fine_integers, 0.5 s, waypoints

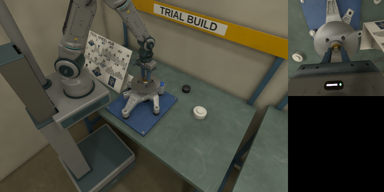R 390 -168 208, 0 0 -100, -11 99 0, 29. Base. Camera -145 -734 882, 46 50 -73, 74 -67 1
38960,-16810,20812,1767,-31352,39,2902,0,0,0

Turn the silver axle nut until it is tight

38973,-16775,20832,19046,-24981,41,2902,-5,0,-6
